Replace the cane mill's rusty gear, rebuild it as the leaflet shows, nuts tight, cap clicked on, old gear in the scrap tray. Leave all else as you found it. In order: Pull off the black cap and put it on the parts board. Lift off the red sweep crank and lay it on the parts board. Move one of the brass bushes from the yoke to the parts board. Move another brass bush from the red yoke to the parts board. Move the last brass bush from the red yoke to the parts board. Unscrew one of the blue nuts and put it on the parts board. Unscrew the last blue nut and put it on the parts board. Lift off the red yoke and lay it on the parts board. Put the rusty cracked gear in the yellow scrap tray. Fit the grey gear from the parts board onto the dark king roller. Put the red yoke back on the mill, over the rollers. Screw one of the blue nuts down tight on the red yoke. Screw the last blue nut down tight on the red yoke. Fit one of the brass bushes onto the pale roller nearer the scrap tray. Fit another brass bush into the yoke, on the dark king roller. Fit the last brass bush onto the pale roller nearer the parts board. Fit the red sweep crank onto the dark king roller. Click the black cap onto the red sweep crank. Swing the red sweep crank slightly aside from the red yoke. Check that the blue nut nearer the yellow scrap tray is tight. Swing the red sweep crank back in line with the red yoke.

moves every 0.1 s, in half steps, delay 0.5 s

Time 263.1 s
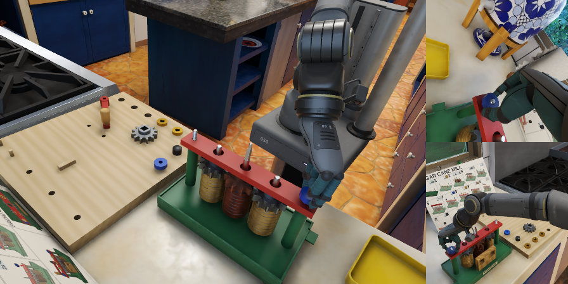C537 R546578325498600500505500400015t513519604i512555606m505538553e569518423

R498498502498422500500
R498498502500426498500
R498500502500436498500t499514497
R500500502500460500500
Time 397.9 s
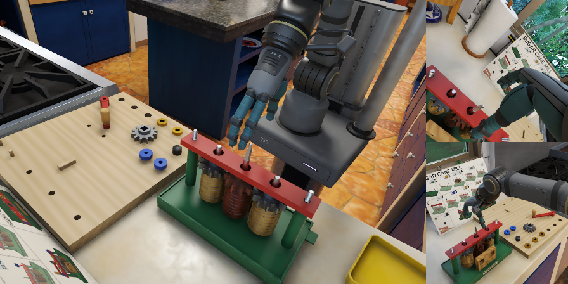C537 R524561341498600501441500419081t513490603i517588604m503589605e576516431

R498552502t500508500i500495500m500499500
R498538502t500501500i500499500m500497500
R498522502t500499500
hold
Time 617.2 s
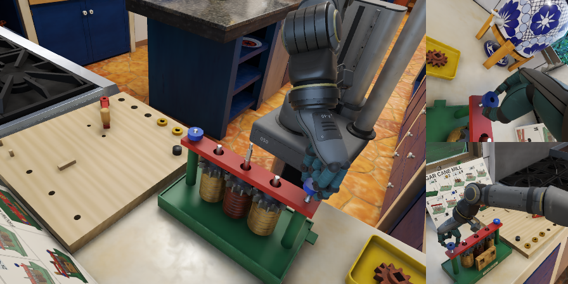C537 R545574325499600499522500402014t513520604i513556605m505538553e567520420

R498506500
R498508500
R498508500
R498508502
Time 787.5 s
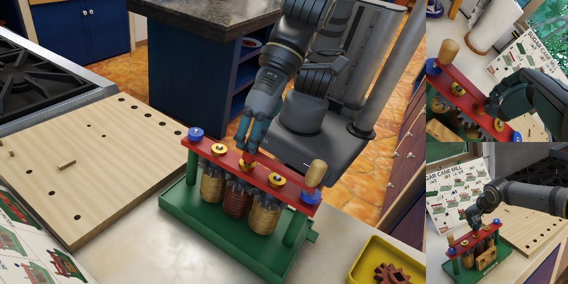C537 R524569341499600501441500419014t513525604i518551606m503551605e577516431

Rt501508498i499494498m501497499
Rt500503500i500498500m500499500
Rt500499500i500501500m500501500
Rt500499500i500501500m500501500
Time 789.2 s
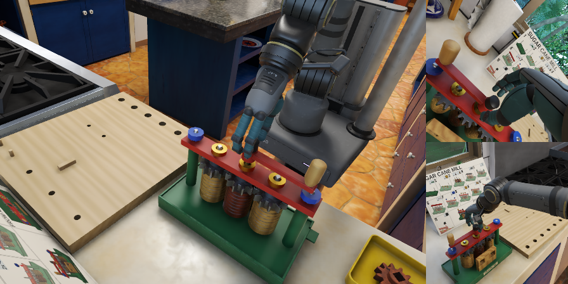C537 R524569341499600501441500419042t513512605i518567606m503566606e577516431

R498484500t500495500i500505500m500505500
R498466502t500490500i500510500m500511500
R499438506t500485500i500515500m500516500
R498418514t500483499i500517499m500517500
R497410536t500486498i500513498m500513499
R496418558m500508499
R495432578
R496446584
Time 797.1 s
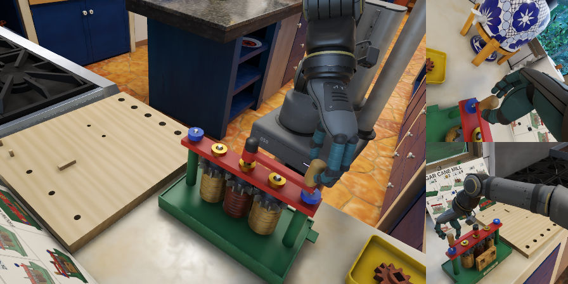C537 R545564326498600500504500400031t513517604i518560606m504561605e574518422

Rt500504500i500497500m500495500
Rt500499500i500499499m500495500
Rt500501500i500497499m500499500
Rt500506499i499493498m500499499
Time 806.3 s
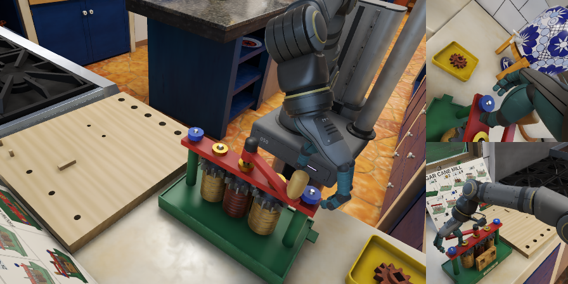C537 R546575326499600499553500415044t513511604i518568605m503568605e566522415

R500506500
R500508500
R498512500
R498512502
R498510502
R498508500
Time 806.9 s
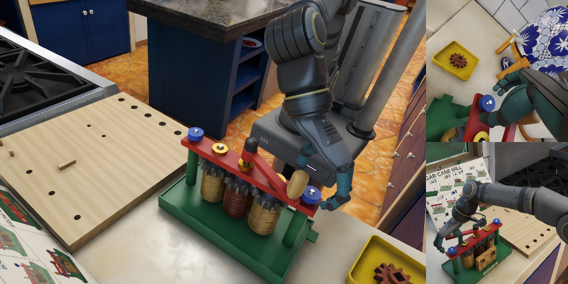C537 R546575326499600499553500415044t513511604i518568605m503568605e566522415

R498504500
hold
hold
Rt500503500i500497500m500497500
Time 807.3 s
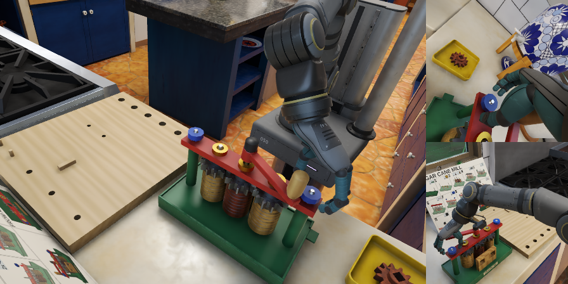C537 R546577326499600499553500415044t513511604i518568605m503568605e566522415

Rt500505500i500495500m500495500
Rt500505500
Rt500504500i500495500m500495500
Rt500504500i500495500m500495500
Rt500504500m500495500
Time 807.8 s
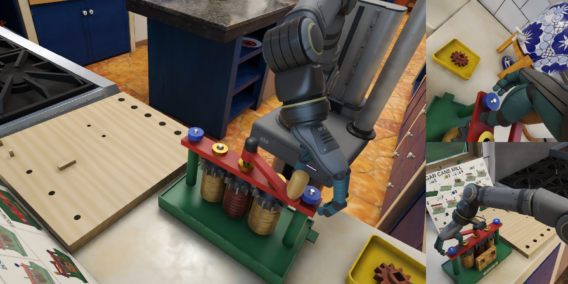C537 R546578326499600499553500415044t513511604i518568605m503568605e566522415

Rt500504500i500496500m500495500
Rt500504500i500496500m500495500
Rt500499500i500496500m500495500
Ri500501500m500498500
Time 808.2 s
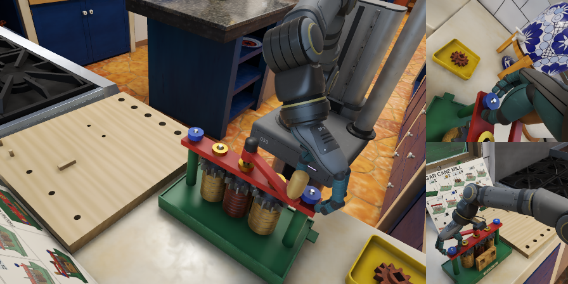C537 R546578326499600499553500415033t513516604i518562605m503562605e566522415

Rt501511498i500494499m500498499
R498500502t502524493i499487496m500495497
Rt503530489i499481493m500491496
hold
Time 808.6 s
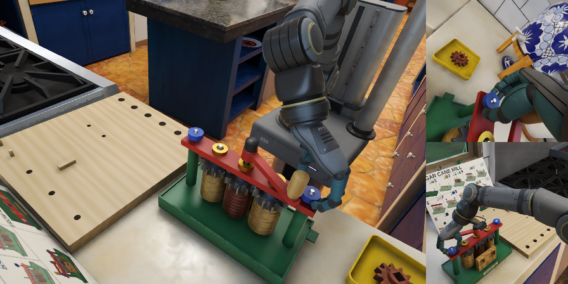C537 R546578326499600499553500415026t513518605i518557605m503556605e566522415

Ri499481493m501489496
hold
hold
Rt501525491i500483494m500491496
Rt500520494i500487496m500493498
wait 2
R498500500
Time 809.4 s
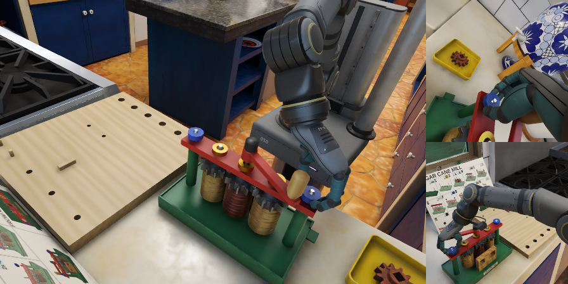C537 R546578326499600499553500415022t513520604i518556605m503555605e566522415

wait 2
R498500500500504500500
R498500500500508500500
R498500500500512500500
R498500500500512498500t501523492i500485495m501492497
R498500500500512500500t501526491i500484494m501491496
R498500500500512500500t502529489i499482493m501490495
R498500500500512500500t501522493i498487496m500492497
R498500500500514500500t502520494i498489497
R496500499500514500500t503522493i499488496
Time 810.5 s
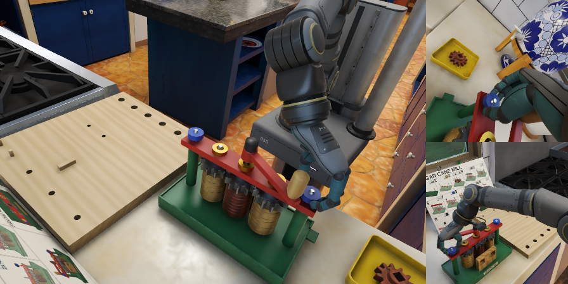C537 R546578326499600499550500413022t513520604i518556605m503555605e566522415

R496500499500514500500t504525492i499485495m500491497
R496500499500512500500t505528490i499483494m501490496
R496500499500512500500t505529489m501489496
R496500499500512500500m501490496
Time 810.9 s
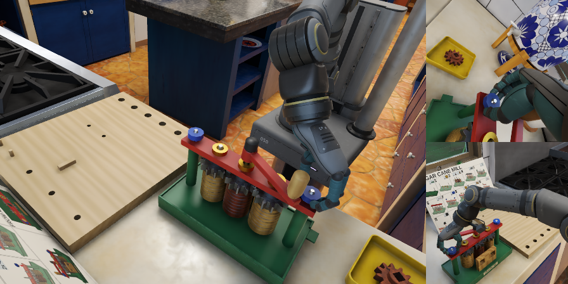C537 R546578326499600499543500410022t511520604i518555605m504555605e567521416

R496500499500514500500
R496500499500514500500
R496500499500514500500
R496500499500512500500t508528489
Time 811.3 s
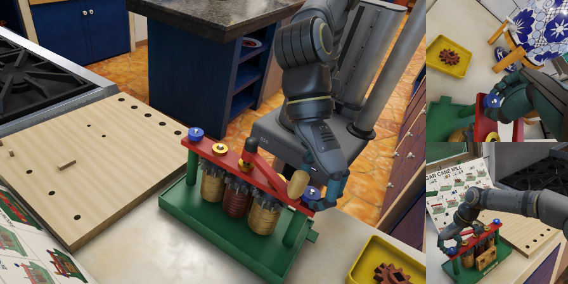C537 R547578326499600499536500407022t510521604i519555605m503555605e569520418

R496500499500512500500
R496500499500510500500
R496500499500508500500t510528489i498483493
R496500499500506500500
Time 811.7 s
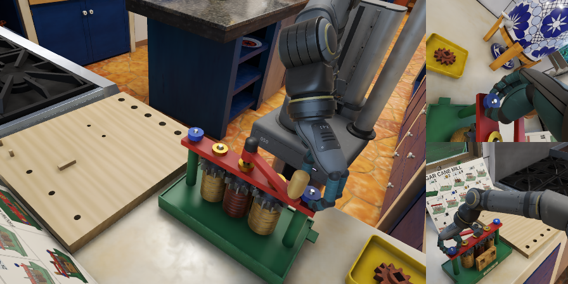C537 R547578326499600499529500404021t509521604i519555605m503555605e570520419

R496500499500506500500
R496500499500506500500
hold
R496500499500504500500t510529489
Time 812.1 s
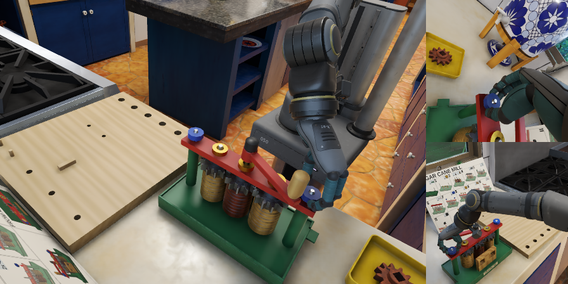C537 R547578326499600499523500403021t509521604i519554605m504555605e571519420

hold
hold
Rt511529489
hold
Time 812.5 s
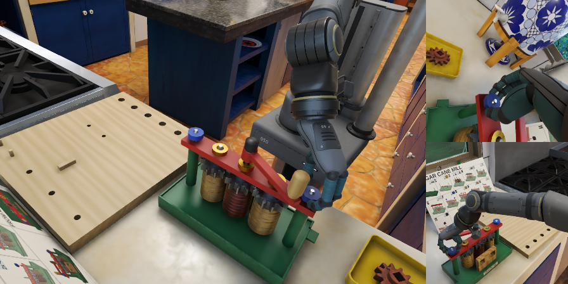C537 R547578326499600499519500402021t510521604i520554605m504555605e571519420

Rt511526490i497485494m500492497
R496500499500498500500t510520493i497489496m500494498
R496500499500496500500t510516495i497491497m500495498
R496500499500494500500t508513497i497493498m500496499
R496500499500494500500t505511498i498495499m500497499
R494500499500492498500t503510498i498496499
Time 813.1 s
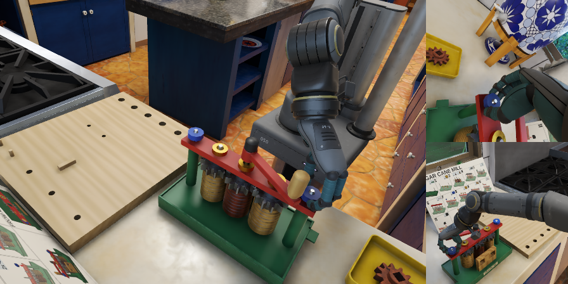C537 R547578326499600499518500402021t511521604i520554605m504555605e571519420

R494500499500492498500t502509498i499496499
R496500499500492500500t502508498i499497499
R496500499500494500500
R496500499500496500500t501507499
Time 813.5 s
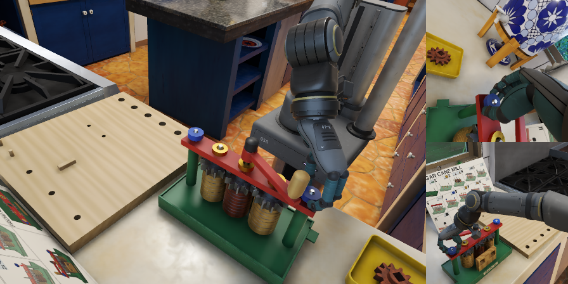C537 R547578326498600499522500402022t514520604i519555605m503555605e571519420

Rm501498499
Rt500506499
hold
Rt499506499m500498500
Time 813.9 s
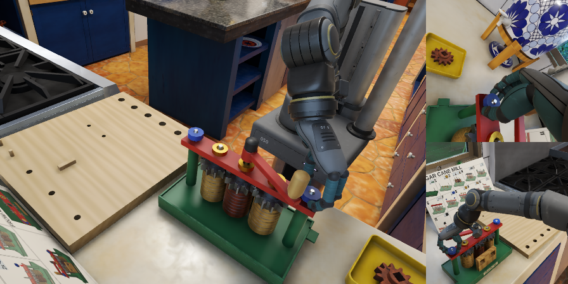C537 R547578326499600499527500404023t515520604i518556605m503555605e570519419

Rt499505499i499497500
Rt500502500i500499500m500499500
Rt500499500i500501500m500501500
R498500502t500499500m500502500
Rt500498500i500502500m500502500
Rt500497500i500502500m500503500
Rt500495500i500506500m500507500
Rt499493500i500508500m500510500
Rt498495500i500507500
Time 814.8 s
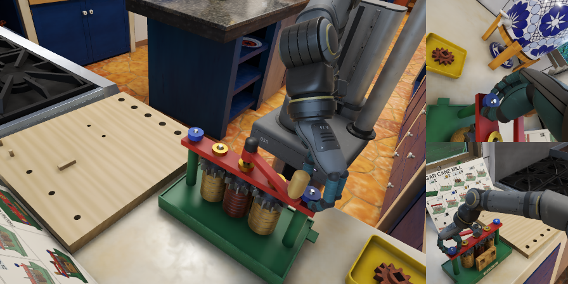C537 R546578326499600499528500404026t515518605i518558605m503556605e570520419

hold
hold
hold
hold
hold
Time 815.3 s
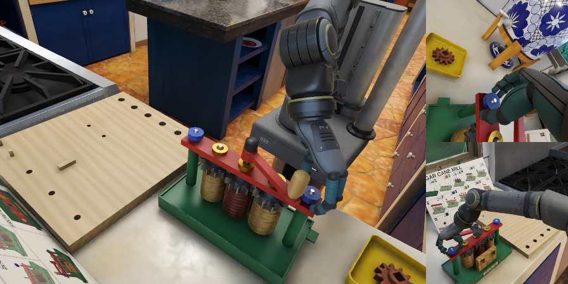C537 R546578326499600499528500404040t515512605i518565605m503565605e570520419

R498496500
R498494500
R498490500
R500486500
R500478500
R500472502
R498466502
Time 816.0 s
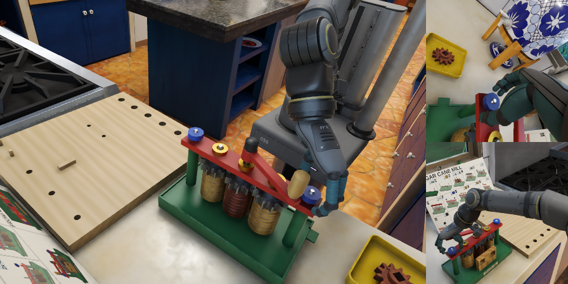C537 R546578326499600499528500404044t513511605i518567605m503568605e570520419

R498462502
R498460500
R498458500
R498456502500502500500
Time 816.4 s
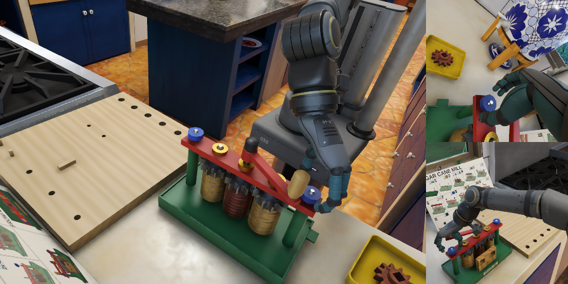C537 R547575325499600499528500404044t513511605i518567605m503568605e570519419

R498456502500506500500
R498456500500518500500
R496456497500530500500
R491458495500540500500
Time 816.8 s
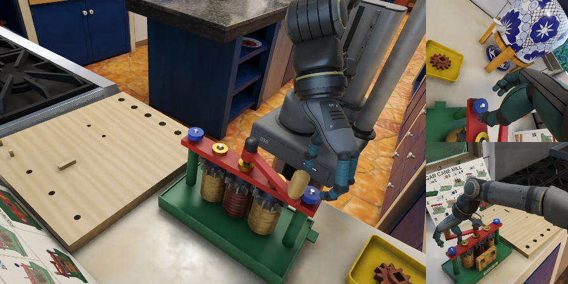C537 R546569326499600499528500404044t513511605i518567605m503568605e570519419

R485462492500542500500
R476474484500542500500
R469484479500542500500
R463492476500542500500
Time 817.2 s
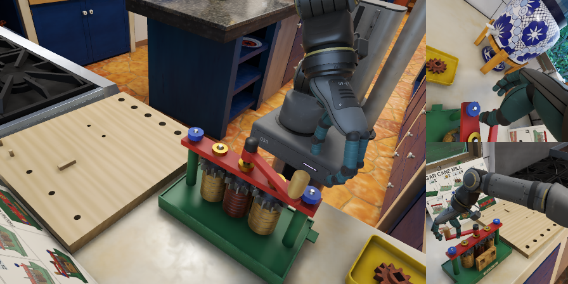C537 R546562326499600499524500403044t513511605i518567605m503568605e571519420

R463496474500542500500
R465502477500542502500
R469508477500540502500
R474518484500534502500
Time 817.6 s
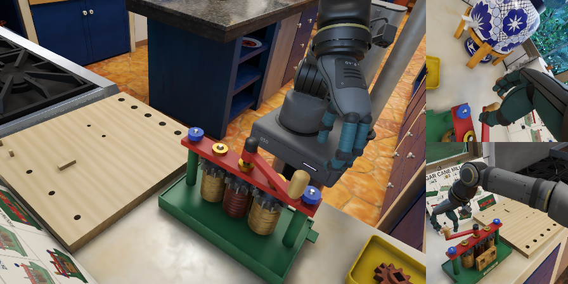C537 R544555324499600500496500400044t513511605i518567605m503568605e573518420

R481528489500526500500
R490532497
R496532499
R498526502
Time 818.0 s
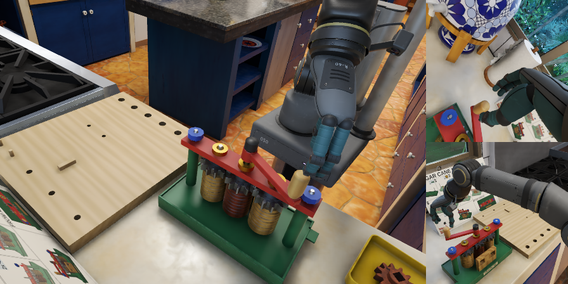C537 R538555319499600501471500404044t513511605i518567605m503568605e572520416

R498520502
R498512502
R498508500
hold
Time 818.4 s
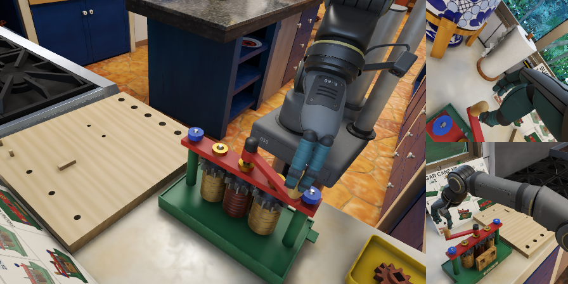C537 R535560317499600501457500410044t513511605i518567605m503568605e572521413

hold
hold
R499500504t499504500i500497500m500497500
R503500505i500498500m500499500
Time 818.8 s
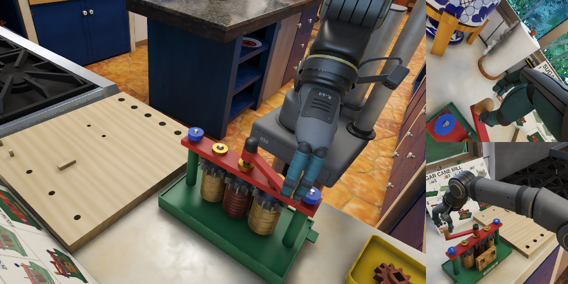C537 R535563317499600501457500410044t513511605i518567605m503568605e573521414

R505500507t500507499i500496499m500498499
R507500507t500501500i500499500m500499500
R507500507t500504499i500497500m500498500
R505500505t499500500i500499500
R503500505t500502500
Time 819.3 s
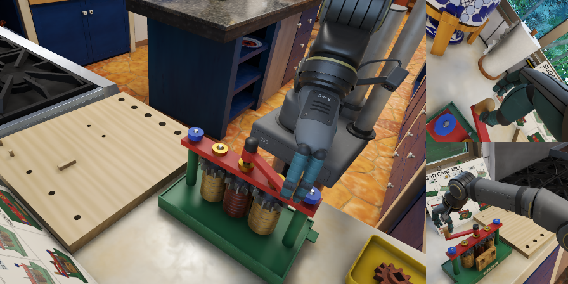C537 R535564317499600501457500410041t513512605i518566605m503566605e573521414

Rt500499500m500498500
hold
Rm500499500
hold
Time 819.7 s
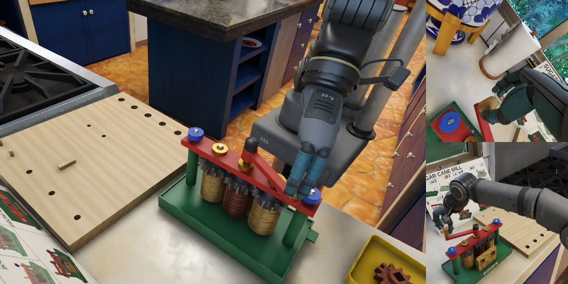C537 R537564318499600501457500410035t513517604i518563605m503565605e573520415

Rt500502500i500498500m500497500
Rt500504500i500496500m500495500
Rt500504500
Rt500504500i500496500m500495500
Rt500504500i500496500m500495500
Rt500504500i500496500m500495500
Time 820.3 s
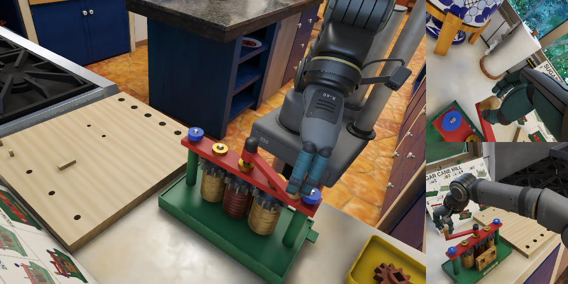C537 R537564318499600501457500410034t512516604i518563605m504563605e574520416

Rt500504500i500496500m500495500
Rt500504500i500496500m500495500
Rt500499500i500496500m500500499
Ri500496500m500501499
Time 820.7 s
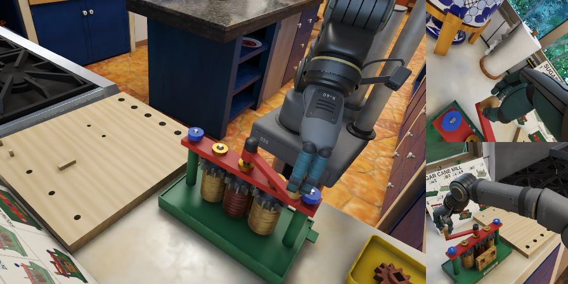C537 R537564318499600501457500410024t513520604i518558605m504557605e574520416

Rt500503499i499500500m500498499
Rt501508498i500499499m500496499
Rt500507499m500497500
hold
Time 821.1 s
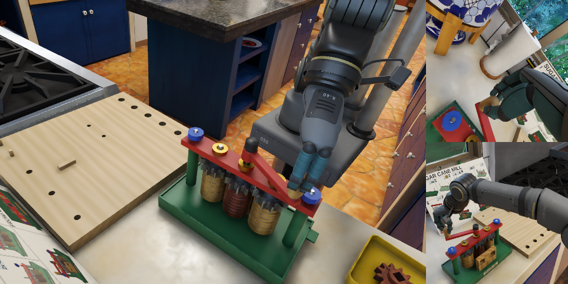C537 R537564318499600501457500410017t513523605i518553605m504552606e574520416

hold
Ri500498500m500497499
Rm500496499
hold
Ri500497499
hold
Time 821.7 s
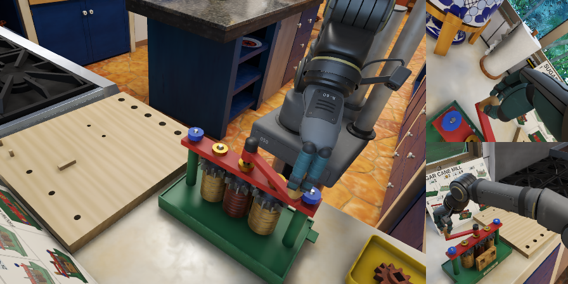C537 R537564318499600501457500410016t513524605i518553605m503552605e574520416

hold
R502500502500496500500t500506498
R505500505500492500500
R507498507498488500500
R509498507498486500500
R509500507500486500500
R509500507500486500500t500507499m500496498
R509500509500486500500
R509498509500486500500i499497499
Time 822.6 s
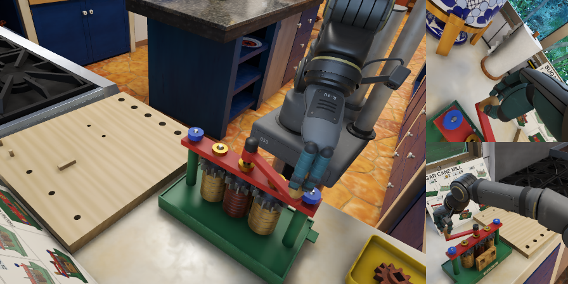C537 R538564319498600501460500408016t513524604i518552605m503552606e574520416

R509500509500486498500
R507500509500488498500
R507500509500488498500
R509498509500486500500
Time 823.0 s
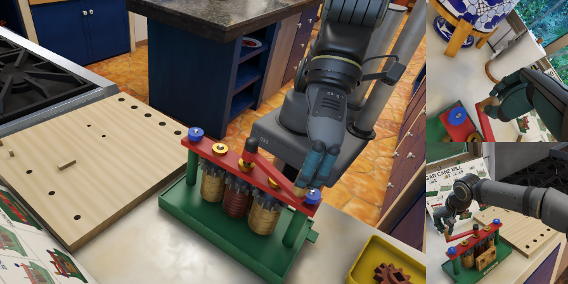C537 R539564320498600500468499405016t513524604i518552605m503552605e574519418

R509500509500486500500
R508500511500486500500
R506500511500486500500
R506498511500486500500
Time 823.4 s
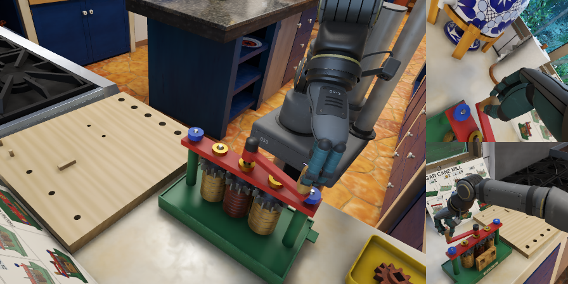C537 R541564322499600500476500403016t513524605i517552605m503552605e574519420

R507500509500486500500
R507500509500486500500
R507500509500486500500
R506500511500486500500
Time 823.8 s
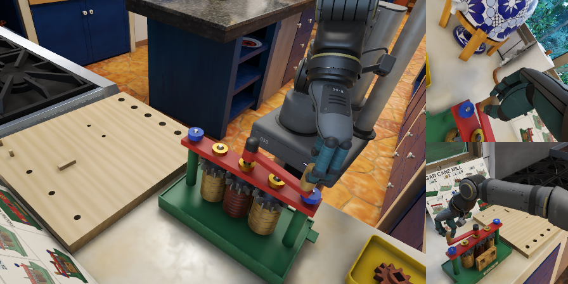C537 R543564323498600500484500401016t513524605i517552605m503552605e574518421

R506500511500486498500
R506500511500488498500
R504500511500488500500
R504500511500488500500
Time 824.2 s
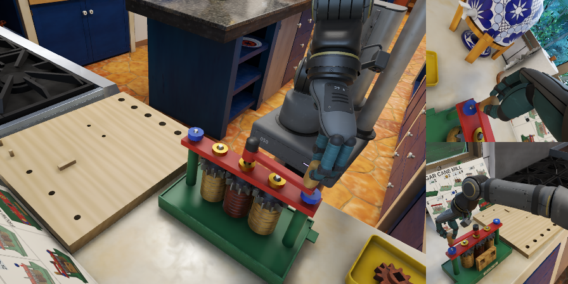C537 R544564325498600500493499400016t513524605i517552605m503552605e574518423

R501498508500490500500
hold
R498500502
hold
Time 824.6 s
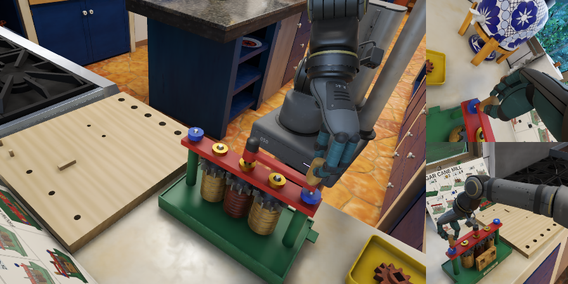C537 R546564327499600499501499400016t513524605i517552605m503552605e574517424

hold
Rt499503499i500499500m501498499
R498500502t500499500i500500501m500499500
Ri500501500m500501500
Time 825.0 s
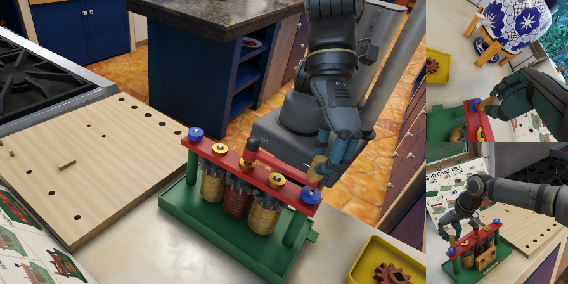C537 R546564328499600499506499400016t513524605i517552605m503552605e574517424

Rt500498500i500502500m500502500
Rt500498500i500502499m500503500
Rt500497500i500503500m500503500
Rt500492500i500508500m500509500
Rt500490500i500512500m500513500
Ri500510500
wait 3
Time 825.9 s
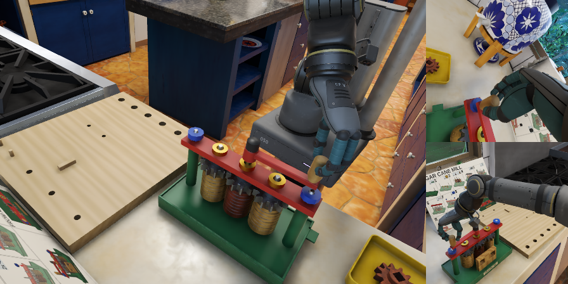C537 R546564328499600499506499400023t513520605i518556605m503556605e574517424

hold
hold
hold
hold
R498494500t500495500i500505500m501504500
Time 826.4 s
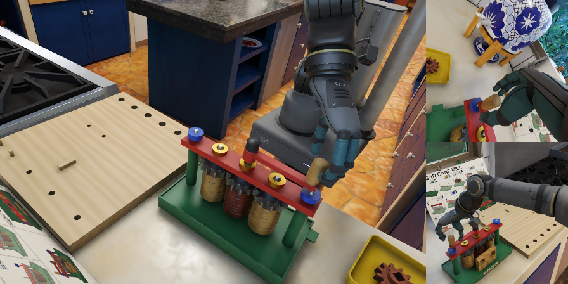C537 R546564328499600499506499400044t513511605i518567605m503568605e574517424

R498486500t500490500i500510500m501510500
R500472500t500485500i500515500m500515500
R500458502t500483499i500515500m500517500
R497442504t500487499i500512499m500513500
R493430509500502500500
R485430522500512500500
R476438541500524500500
R467454558500532500500
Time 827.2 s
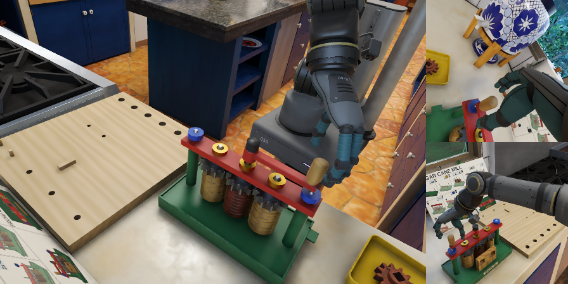C537 R547561328499600499506499400068t513500605i518580605m504580606e574517424

R462470569500536500500
R459482573502538500500
R457486575502538500500
R457486575502538500500
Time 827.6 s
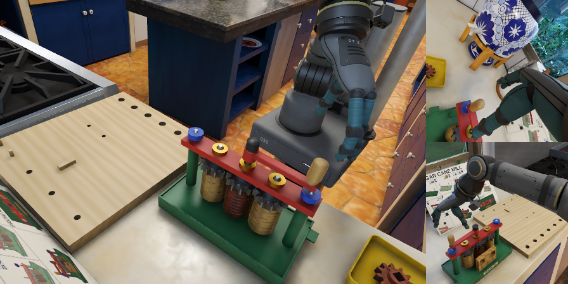C537 R545549330499600499503499400081t513490603i518589604m504590606e574517425

R457486575500538500500
R457486575500538500500
R459488571500536500500
R463488561502532500500
